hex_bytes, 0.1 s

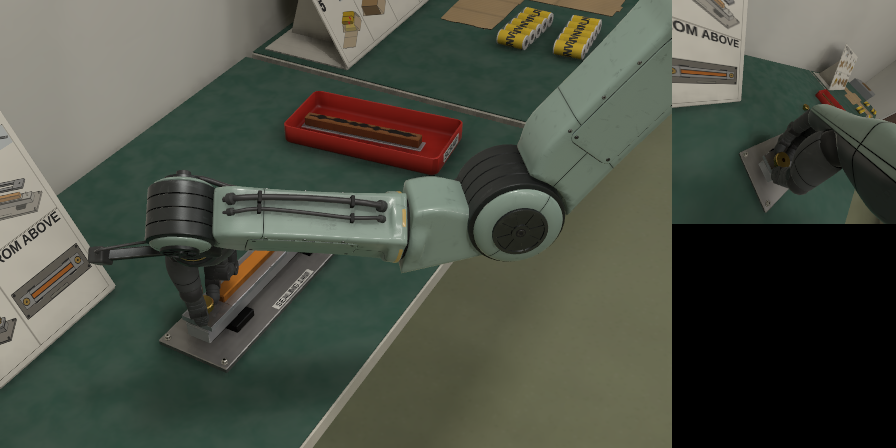R -200 816 907, 0 100 0, -2 0 100, 19, tips 19 36 148, 31 74 150, 8 75 150, -13 51 68. Camera 1737, -2 61 79, 100 4 0

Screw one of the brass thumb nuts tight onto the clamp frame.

800800800800800800F50800800800800800800800800800800800800
